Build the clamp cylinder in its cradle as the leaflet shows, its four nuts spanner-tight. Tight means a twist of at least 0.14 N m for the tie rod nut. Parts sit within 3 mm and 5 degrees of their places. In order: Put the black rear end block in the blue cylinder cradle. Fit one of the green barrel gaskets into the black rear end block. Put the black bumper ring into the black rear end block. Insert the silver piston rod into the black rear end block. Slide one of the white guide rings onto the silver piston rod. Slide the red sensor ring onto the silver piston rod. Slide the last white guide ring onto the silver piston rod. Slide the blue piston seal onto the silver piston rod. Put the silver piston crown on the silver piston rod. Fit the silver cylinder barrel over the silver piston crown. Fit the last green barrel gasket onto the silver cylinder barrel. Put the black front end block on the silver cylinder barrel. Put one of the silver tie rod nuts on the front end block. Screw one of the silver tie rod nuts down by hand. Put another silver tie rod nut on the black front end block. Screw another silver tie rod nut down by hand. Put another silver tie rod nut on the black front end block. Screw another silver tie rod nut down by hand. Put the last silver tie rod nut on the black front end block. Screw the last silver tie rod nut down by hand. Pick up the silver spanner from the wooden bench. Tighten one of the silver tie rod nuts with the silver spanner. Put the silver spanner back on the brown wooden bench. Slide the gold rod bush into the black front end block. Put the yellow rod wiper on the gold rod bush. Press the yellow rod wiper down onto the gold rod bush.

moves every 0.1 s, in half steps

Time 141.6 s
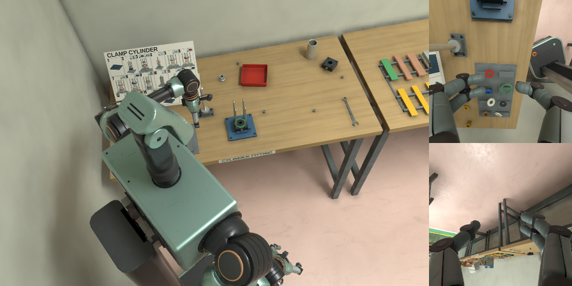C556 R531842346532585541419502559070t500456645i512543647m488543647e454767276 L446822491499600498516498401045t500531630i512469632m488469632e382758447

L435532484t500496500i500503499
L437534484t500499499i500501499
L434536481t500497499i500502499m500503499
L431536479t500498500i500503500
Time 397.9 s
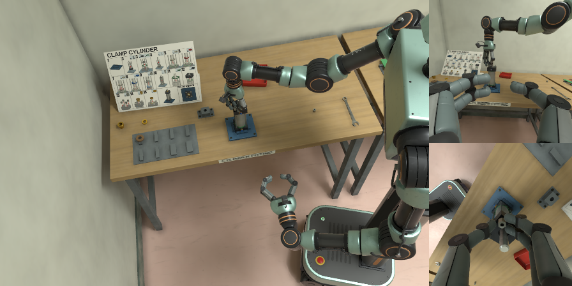C556 R491817500500600500422500562014t500484646i512514646m488515647e569759486 L526809413485491598599498515029t500524629i512477631m488477631e608784343

R504498499500402500500
R504498501500394500500
R503498503500410500500
R503496503500436500500
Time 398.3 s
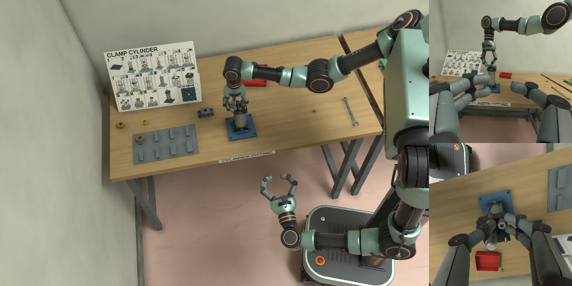C556 R492816500500600500400500492014t500484646i512514646m488515647e570759486 L526809413485491598599498515029t500524629i512477631m488477631e608784343

R503498501500462500500
R503498501500484500500
hold
hold
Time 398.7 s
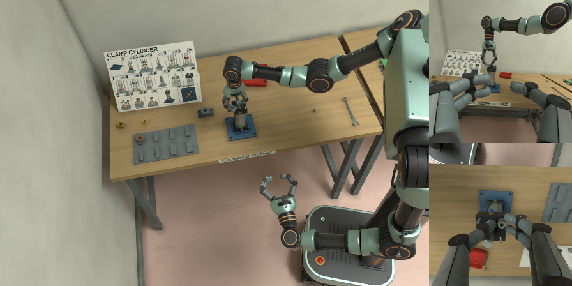C556 R492816501500600500403500474014t500484646i512514646m488515647e570759486 L526809413485491598599498515029t500524629i512477631m488477631e608784343

Rt500505500i500496501m500494500
hold
Rt500505500i500495500m500494499
Rt500505500i500494500m500494500
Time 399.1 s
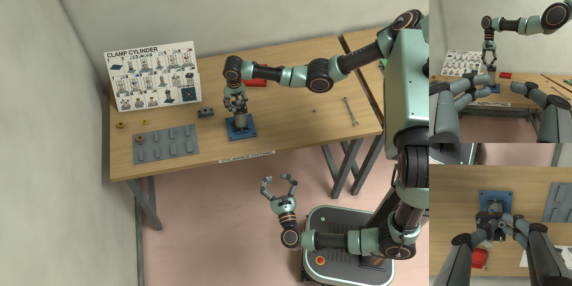C556 R492816501500600500403500474006t500488646i512510647m488511647e570759486 L526809413485491598599498515029t500524629i512477631m488477631e608784343

Rt500500499i500494500m500498500
Rt500502499i500497499m500498499
Rt500505498m500496498
Rt500509497i500497497m500494497
R504498499500508500500t500508497i500497498
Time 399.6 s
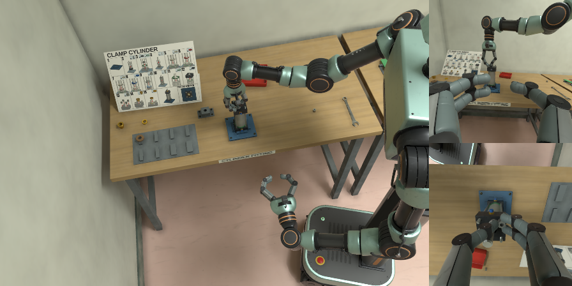C556 R492816501500600500403500475003t500489646i512508647m488509647e570759486 L526809413485491598599498515029t500524629i512477631m488477631e608784343

R504498499500524500500
R503498497500548500500
R501498497500578500500
R501498497500598500500
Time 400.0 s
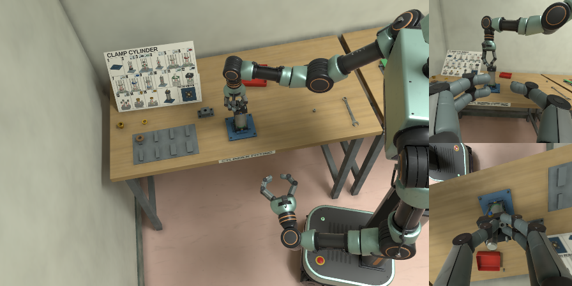C556 R492816500501600500400501509002t500490645i512508646m488509647e569759486 L526809413485491598599498515029t500524629i512477631m488477631e608784343

R501498497500604500500
R501498497501592502500t500508497i500496498m500493497
R502496499501564502500i500495498
R502496499500538500500t500509496
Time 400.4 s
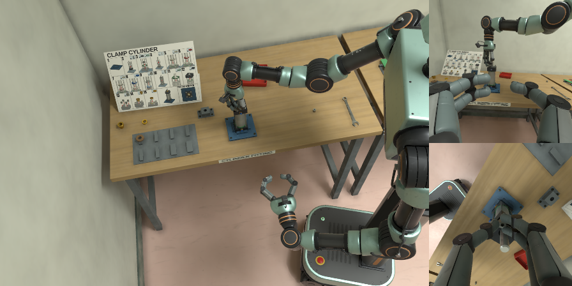C556 R491817500500600500422500563002t500490645i512508646m488509647e569759486 L526809413485491598599498515029t500524629i512477631m488477631e608784343

Rm500492497
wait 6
Rt500504498i500498499m500496498
R503496501t500501500i500499500m500499500
Rt500498500i500502500m500502500
Rt500497500i500503500m500503500
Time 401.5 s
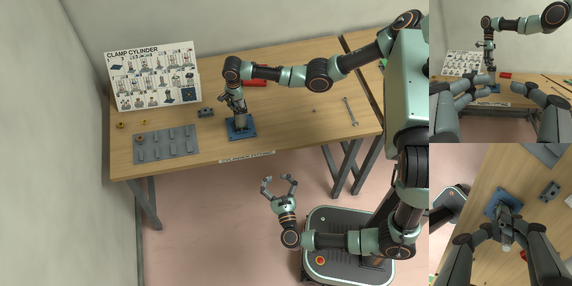C556 R490816500500600500429500571003t500489646i512508646m488510647e569759486 L526809413485491598599498515029t500524629i512477631m488477631e608784343

Rt500496500i500504500m500504500
Ri500504500m500504500
Rt500498500i500504500
hold
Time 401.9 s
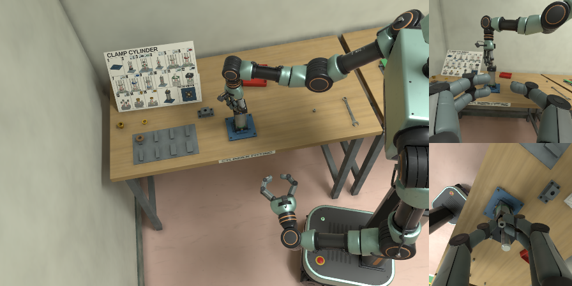C556 R490816500500600500429500571012t500485646i512512646m488514647e569758486 L526809413485491598599498515029t500524629i512477631m488477631e608784343

hold
Rt500499500
R502498499500492500500
R502498499500478500500
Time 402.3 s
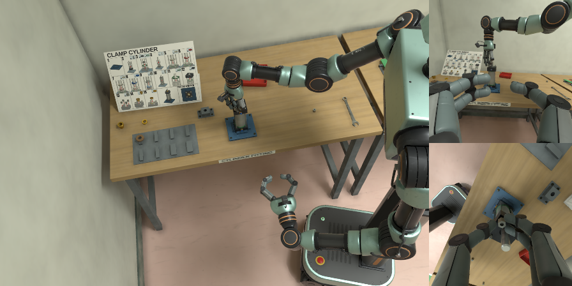C556 R490816500501600500426500568014t500484646i512514646m488515647e569758486 L526809413485491598599498515029t500524629i512477631m488477631e608784343

R502498499500452500500
R503498501500422500500
R503498501498402501500
R505498502498396501500i500501501
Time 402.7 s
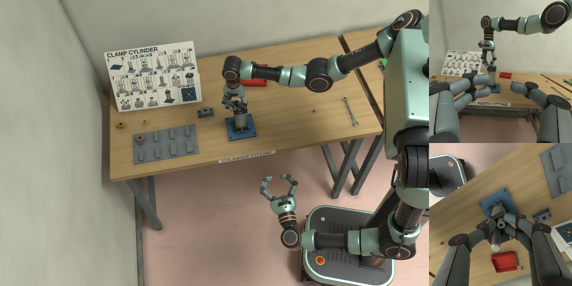C556 R491816500500600500401501517014t500484646i512514646m488515647e569758486 L526809413485491598599498515029t500524629i512477631m488477631e608784343

R505498502500408500500
R503498501501434502500
R500498500500462500500
hold
